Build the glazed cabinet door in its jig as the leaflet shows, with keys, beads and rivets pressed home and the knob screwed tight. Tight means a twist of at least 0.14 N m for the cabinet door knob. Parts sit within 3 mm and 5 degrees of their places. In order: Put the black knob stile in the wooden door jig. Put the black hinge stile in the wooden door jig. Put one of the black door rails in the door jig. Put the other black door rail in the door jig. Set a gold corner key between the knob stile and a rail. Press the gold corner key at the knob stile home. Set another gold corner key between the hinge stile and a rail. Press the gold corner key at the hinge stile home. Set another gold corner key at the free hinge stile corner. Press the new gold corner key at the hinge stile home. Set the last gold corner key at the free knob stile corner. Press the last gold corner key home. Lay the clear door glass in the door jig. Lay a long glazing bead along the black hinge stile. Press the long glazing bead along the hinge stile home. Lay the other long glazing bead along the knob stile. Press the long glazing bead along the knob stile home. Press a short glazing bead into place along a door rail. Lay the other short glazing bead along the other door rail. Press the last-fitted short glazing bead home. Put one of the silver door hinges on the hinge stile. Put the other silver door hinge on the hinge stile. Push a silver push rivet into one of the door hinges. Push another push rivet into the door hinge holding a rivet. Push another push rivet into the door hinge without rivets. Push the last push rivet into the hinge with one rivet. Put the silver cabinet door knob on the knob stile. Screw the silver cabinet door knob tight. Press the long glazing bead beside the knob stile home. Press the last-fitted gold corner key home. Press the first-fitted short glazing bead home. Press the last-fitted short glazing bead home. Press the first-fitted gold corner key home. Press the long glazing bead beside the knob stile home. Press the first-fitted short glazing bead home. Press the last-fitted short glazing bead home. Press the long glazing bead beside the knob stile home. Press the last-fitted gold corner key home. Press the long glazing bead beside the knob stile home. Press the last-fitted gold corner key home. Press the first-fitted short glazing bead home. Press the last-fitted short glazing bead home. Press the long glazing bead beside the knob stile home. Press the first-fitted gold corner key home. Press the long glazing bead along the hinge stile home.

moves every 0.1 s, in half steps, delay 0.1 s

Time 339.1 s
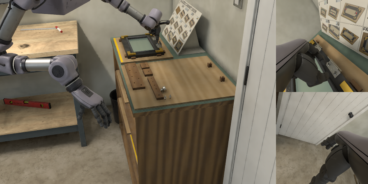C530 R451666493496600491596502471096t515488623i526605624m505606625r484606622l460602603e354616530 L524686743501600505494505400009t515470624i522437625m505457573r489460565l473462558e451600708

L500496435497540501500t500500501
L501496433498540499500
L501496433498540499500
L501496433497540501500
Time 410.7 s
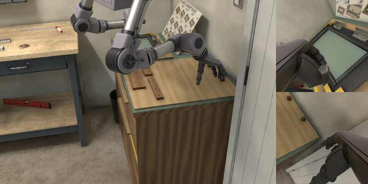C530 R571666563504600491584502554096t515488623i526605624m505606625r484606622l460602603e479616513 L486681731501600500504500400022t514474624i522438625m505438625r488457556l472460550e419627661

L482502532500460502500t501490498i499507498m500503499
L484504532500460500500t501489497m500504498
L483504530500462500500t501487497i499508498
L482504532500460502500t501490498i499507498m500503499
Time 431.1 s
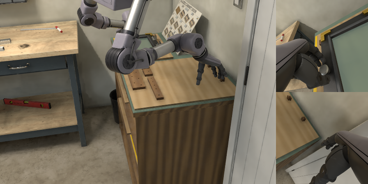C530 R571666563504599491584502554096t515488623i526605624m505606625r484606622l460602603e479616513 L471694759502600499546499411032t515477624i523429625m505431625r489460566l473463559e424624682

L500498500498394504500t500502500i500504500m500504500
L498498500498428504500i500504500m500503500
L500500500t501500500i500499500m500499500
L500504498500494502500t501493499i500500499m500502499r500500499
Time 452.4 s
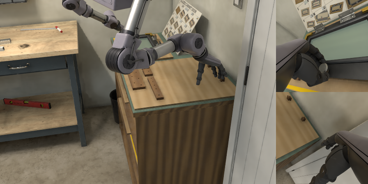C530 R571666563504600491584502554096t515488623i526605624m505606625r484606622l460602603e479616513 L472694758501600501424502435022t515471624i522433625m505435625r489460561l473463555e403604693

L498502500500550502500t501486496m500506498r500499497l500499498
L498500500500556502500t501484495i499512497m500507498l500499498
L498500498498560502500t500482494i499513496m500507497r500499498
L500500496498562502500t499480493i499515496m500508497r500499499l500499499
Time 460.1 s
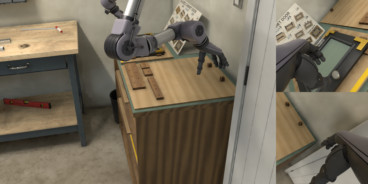C530 R571653563504600491584502554096t515488623i526605624m505606625r484606622l460602603e479603513 L471674758500600502401500516042t515482624i523425626m505425625r489459566l473462559e409576714

L511522471498476500500t500492500i499509500m500508500
L517534456498468500500t500490500i499506500m500505500
L519540456498466500500t500497500i500504500m500505500
L518546460498468498500t500497500i500503500m500504500
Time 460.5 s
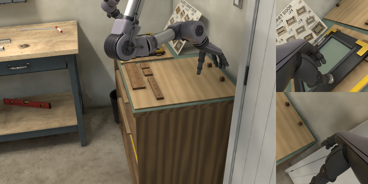C530 R571653563504600491584502554096t515488623i526605624m505606625r484606622l460602603e479603513 L473679752500600501400500499026t515473624i522433625m505432625r489459566l473462559e406579709

L514550466500472498500t500499500i500501500m500501500
L510544479500482500500t501489498i500505499m500504499r500500499l500500499
L505532489t500499500i500501500m500501500r500501500l500500501
L502518500t500496499i500502499m500503499l500500501
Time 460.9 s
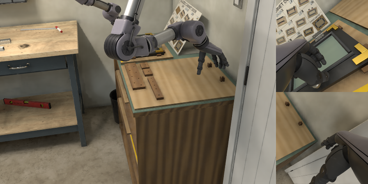C530 R571653563504599491584502554096t515488623i526605624m505606625r484606622l460602603e479603513 L476689746500600499402500483017t516468623i522437625m505436625r489459565l473462559e406591698

Lt499503501i500498501m500499501r500500501
hold
hold
L498510502502498498500
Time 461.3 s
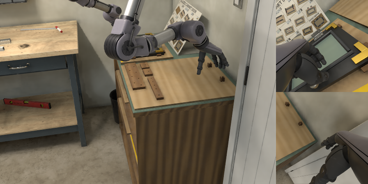C530 R571653563504600491584502554096t515488623i526605624m505606625r484606622l460602603e479603513 L476690746500600500401500483020t515470624i522435626m505435626r489460566l473462560e408593696

L496522504
L498524502
L500520500
L500514500
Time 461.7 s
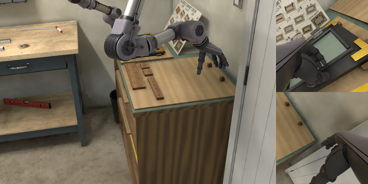C530 R571653563504600491584502554096t515488623i526605624m505606625r484606622l460602603e479603513 L476694746501600500402501482020t515470624i522435626m505435626r489460566l473462560e409595695

L500512500
L500510500
L500508500
hold
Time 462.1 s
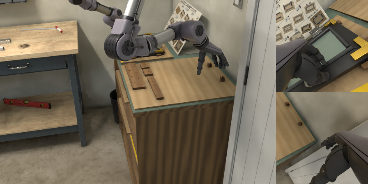C530 R571653563504600491584502554096t515488623i526605624m505606625r484606622l460602603e479603513 L476696746501600500402501482020t515470624i522436625m505436625r489460566l473462560e411597694

Li500499500
Lm500499500
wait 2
L498508498i500498501
L498510498
L496510498m500498501
hold
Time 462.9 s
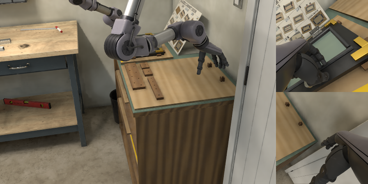C530 R571653563504600491584502554096t515488623i526605624m505606625r484606622l460602603e479603513 L476696746502600500402502482019t515470624i522437625m505436625r489460566l473462560e412598694

Li500496501
hold
hold
L496486498i500496502
L496462498t500502500i501494502m500496501
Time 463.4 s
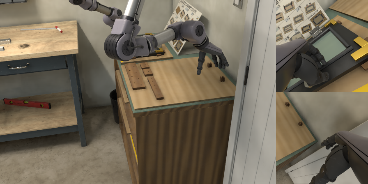C530 R571653563504600491584502554096t515488623i526605624m505606625r484606622l460602603e479603513 L476696746502600500402502482020t515470624i522436625m505436625r489460566l473462560e411597694

L501446492500510502500t500504500i500495500m500496500
L504446479500520502500t500504500i500498499
L506464465500530500500i500500499m500499500
L507482459500536500500
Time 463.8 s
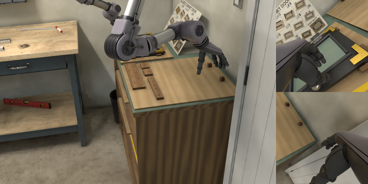C530 R571653563504600491584502554096t515488623i526605624m505606625r484606622l460602603e479603513 L476686744500600501400500491028t515474624i522431626m505431625r489460566l473462560e405590698

L511490456500538500500
L509494457498538500500
L509496457498540500500
L509498457498540500500
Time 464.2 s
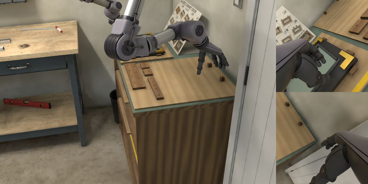C530 R571653563504600491584502554096t515488623i526605624m505606625r484606622l460602603e479603513 L478684735500600501402500518028t515474624i522431625m505431626r489460566l473462560e404587700

L509500457500538500500
L509504457500538500500
L509510459498538500500
L510518463498534500500
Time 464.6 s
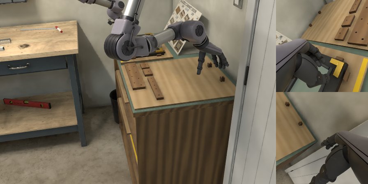C530 R571653563504600491584502554096t515488623i526605624m505606625r484606622l460602603e479603513 L480684726500600501410500544028t515474624i522431625m505431626r489460566l473462560e406590698

L505524475500524500500
L501526488500512500500
L500518496
hold
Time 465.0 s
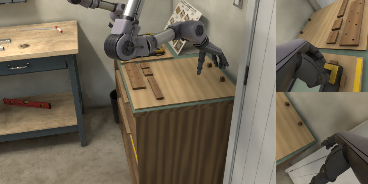C530 R571653563504600491584502554096t515488623i526605624m505606625r484606622l460602603e479603513 L481689721501600500418500557028t515474624i522431625m505431626r489460566l473462560e410596694

hold
hold
L500510500500500502500
L500522498
L500526496
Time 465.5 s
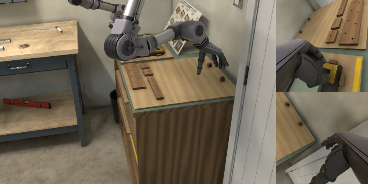C530 R571653563504600491584502554096t515488623i526605624m505606625r484606622l460602603e479603513 L481691721500600500418500557028t515474624i522431625m505431626r489460566l473462560e411598693

L500520498
L500514500
L500510500
L500508500
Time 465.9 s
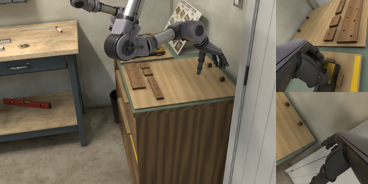C530 R571653563504600491584502554096t515488623i526605624m505606625r484606622l460602603e479603513 L481695721500600500418500557028t515475624i522431625m505432626r489460566l473462560e414601691

L498510502
hold
Li500501500
hold
L500510500500500500500
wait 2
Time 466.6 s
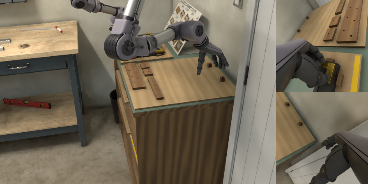C530 R571653563504600491584502554096t515488623i526605624m505606625r484606622l460602603e479603513 L481695721500600500418500557028t515475624i522431625m505432625r489460566l473462560e414601691

L498512500
L498514500
hold
hold
Lt500501501i500501500
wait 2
L498490498i500502500
L500466498500500500500t499499500m500502500
L510448503500510500500t500496500i500504500m500504500
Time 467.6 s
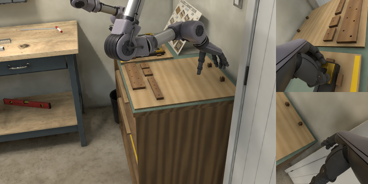C530 R571653563504600491584502554096t515488623i526605624m505606625r484606622l460602603e479603513 L480693721499600500418499557028t515475625i522432625m505432626r489460566l473462560e414601691

L521448504500520500500t501487497i500505499m500506498r500500499l500500499
L533464504500530498500t500498500i500501500m500501500r500501500
L537482506498536500500t500501500i500500501m500500501r500501500
L541496505498538500500i500499501m500499501
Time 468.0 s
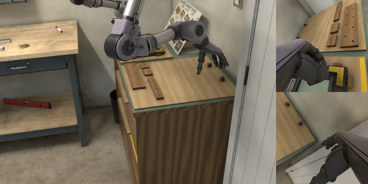C530 R571653563504600491584502554096t515488623i526605624m505606625r484606622l460602603e479603513 L485685722500600501428499570018t515468624i522436625m505436625r489460566l473462559e413598696

L541498505500538500500r500499500
R500500500 L539500506500538500500l500500501
L537502506500538502500
L541504505500538502500
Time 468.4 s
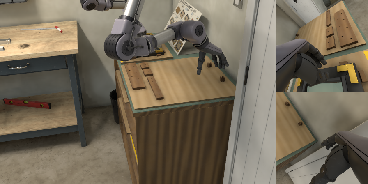C530 R571653563504600491584502554096t515488623i526605624m505606625r484606622l460602603e479603513 L493684723500600500450500586020t515471624i522435626m505435625r489460566l473462560e427606695

L541506505500538502500
L539512506500536500500
L537518506500536500500
L525524503500524502500
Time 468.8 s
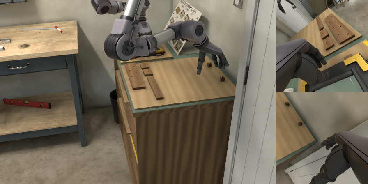C530 R571653563504599491584502554096t515488623i526605624m505606625r484606622l460602603e479603513 L501686724500600500474500597020t515471624i522435626m505435625r489460566l473462560e444612694

L512526501500512502500
hold
L502506500
hold
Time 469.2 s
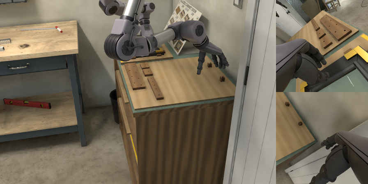C530 R571653563504600491584502554096t515488623i526605624m505606625r484606622l460602603e479603513 L504690724500600500483500598020t515471624i522435626m505435625r489460566l473462560e455613693

L500502500
L500504500
L500512500
L500522500
L502524498
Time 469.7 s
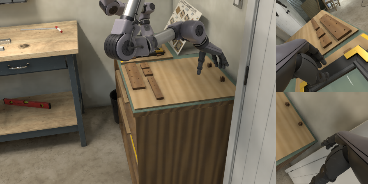C530 R571653563504600491584502554096t515488623i526605624m505606625r484606622l460602603e479603513 L504691724499600500482500598020t515471624i522435626m505435625r489460566l473462560e456613693

L502520498502500498500
L500514500
L498512500
L500510502
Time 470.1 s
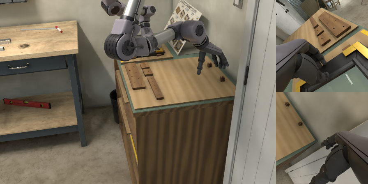C530 R571653563504600491584502554096t515488623i526605624m505606625r484606622l460602603e479603513 L504695724500600500482500598020t515471624i522435626m505435625r489460566l473462560e458614692

L500510500
Lt499502501
Lt498503501
hold
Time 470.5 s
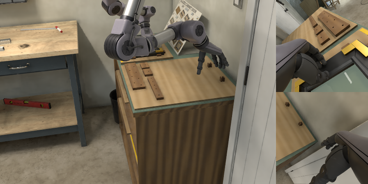C530 R571653563504600491584502554096t515488623i526605624m505606625r484606622l460602603e479603513 L504696725500600501482499598018t516468624i522435626m505435625r489460566l473462560e459613692

Lt498504502
Lt498505502
L500512496
L500514496t497506501
Lt497507501
Lt496509501
hold
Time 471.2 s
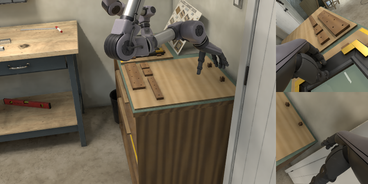C530 R571653563504600491584502554096t515488623i526605624m505606625r484606622l460602603e479603513 L504696725500600502482498598017t516467624i522435626m505435625r489460566l473462560e459613692

Lt496510502
hold
Lt496510502
L500510496t496511502
L500490496
L500466496t495512502
L498442496500492498500t499503501
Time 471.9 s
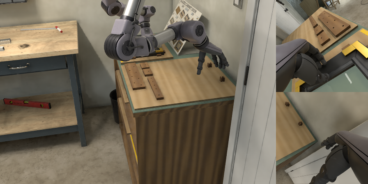C530 R571653563504600491584502554096t515488623i526605624m505606625r484606622l460602603e479603513 L504694724500600501482499598026t513476625i522435626m505435625r489460566l473462560e458614692

L493438495504484498500t502495500
L489450489506474497500t503492499
L488462485506466497500
L488468485508462497500
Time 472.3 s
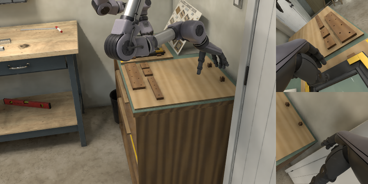C530 R571653563504600491584502554096t515488623i526605624m505606625r484606622l460602603e479603513 L503683723501600505469496595022t514472625i522435626m505435625r489460566l473462560e444613692

L488470485508464497500
L490470485510464497500
L490472485510464497500
L490472485508464497500
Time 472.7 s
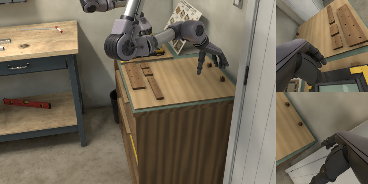C530 R571653563504600491584502554096t515488623i526605624m505606625r484606622l460602603e479603513 L500677720500599512446490583021t515471625i522435626m505435625r489460566l473462560e428608691

L490470485508462499500
L490470485510462501500
L490472483510464501500
L490472485510464501500
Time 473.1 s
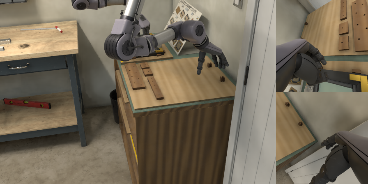C530 R571653563504600491584502554096t515488623i526605624m505606625r484606622l460602603e479603513 L498671717496598518426485565021t515471625i522435626m505435625r489460566l473462560e416603690

L490472487510464501500
L492472485508464503500
L492472485508464503500
L492470487509464505500
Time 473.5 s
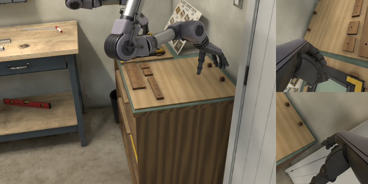C530 R571653563504600491584502554096t515488623i526605624m505606625r484606622l460602603e479603513 L496665715490597522412481543021t515471625i522435626m505435625r489460566l473462560e409601685

L490472487509462505500
L490470487509462505500
L490472487509464507500
L493476491507472505500
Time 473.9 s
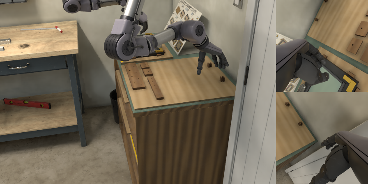C530 R571653563504600491584502554096t515488623i526605624m505606625r484606622l460602603e479603513 L494658712480595524404476517021t515471625i522435626m505435625r489460566l473462560e407603676

L497484492504480504500
L496492498502488504500
L500496498
hold
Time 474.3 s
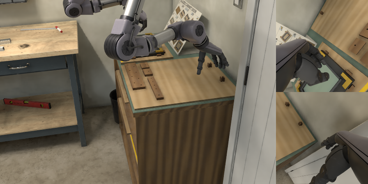C530 R571653563504600491584502554096t515488623i526605624m505606625r484606622l460602603e479603513 L493655711474594523404473503021t515471625i522435626m505435625r489460566l473462560e409607669

hold
L500502500
R500508500e500506500 L500508500e500508498
R500520500e500520500 L500520500e500520498
R500534500e500534500 L500534500e500534500
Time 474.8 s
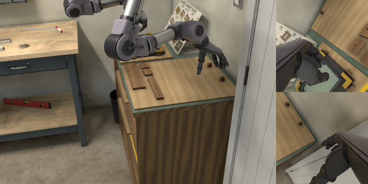C530 R571654563504600491584502554096t515488623i526605624m505606625r484606622l460602603e479604513 L493656711474594523404473503021t515471625i522435626m505435625r489460566l473462560e410608668

R500546500e498544502 L500548500e502544496
R500554500e498546504 L500556500e503548492
R500550500e498544502 L500550500e501546494
R500544500e500542500 L500544500e500542498
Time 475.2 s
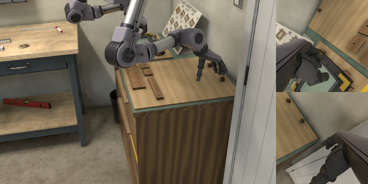C530 R571663563504600491584502554096t515488623i526605624m505606625r484606622l460602603e479612514 L493665711474594523404473503021t515471625i522435626m505435625r489460566l473462560e410616667

R500542500e500542500 L500540500e498542500
R500544500e500544500 L500544500e498544500
R500542500e500544498 L500542500e498544500
R500542500e500544500 L500544500e500544500
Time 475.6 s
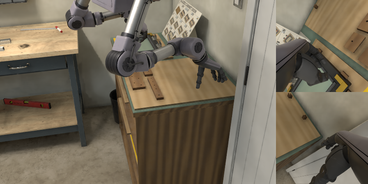C530 R571672563504600491584502554096t515488623i526605624m505606625r484606622l460602603e479620514 L493674711474594524404473503021t515471625i522435626m505435625r489460566l473462560e410625667

R500544500e500544500 L500544500e500544500
R500544500e500544500 L500544500e500544500
R500542500e500544500 L500542500e498542500
R500538500e502542496 L500536500e496540502
